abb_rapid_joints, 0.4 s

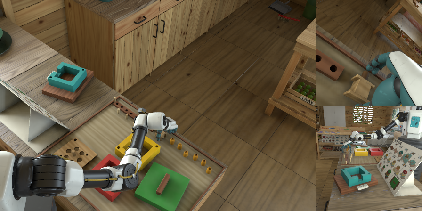R joints 21 41 65 18 -59 33, 482 -622 37, 0 0 -100, 72 -70 0, 70, tips 15 4 125, 24 89 126, 6 89 126, -10 40 66, -21 39 60. Torso joints 459. Base. Camera -503 -365 1288, 68 -14 -72, -11 -99 10
MoveAbsJ [20.8,40.8,64.8,18.2,-59.2,33.1], vmax, fine, tool0;
g_MoveTo 70.5;
Set_thumb [15.2,4.0,124.6];
Set_index [23.5,89.5,125.8];
Set_middle [6.2,89.4,125.7];
Set_ring [-10.0,40.2,66.0];
Set_little [-21.1,38.7,59.8];
Set_torso [458.7];
Set_base [0.0,0.0,0.0];

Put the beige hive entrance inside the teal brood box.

MoveAbsJ [20.9,40.6,64.4,18.1,-58.7,33.1], vmax, fine, tool0;
g_MoveTo 63.2;
Set_thumb [15.2,8.0,124.6];
Set_index [23.5,86.5,125.8];
Set_middle [6.1,84.4,125.7];
Set_ring [-10.1,40.0,65.8];
Set_little [-21.2,39.2,59.6];
Set_base [-0.1,0.0,0.0];
